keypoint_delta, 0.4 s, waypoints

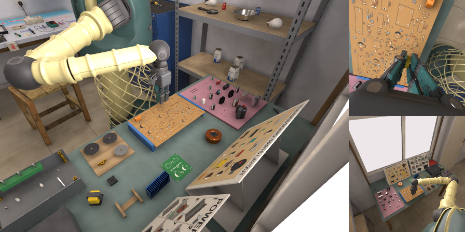R -59 541 716, 1 100 0, -69 0 73, 11. Base. Camera 629, 0 68 74, 100 0 0

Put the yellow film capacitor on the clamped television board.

R444503459494500501500500495 B500500500
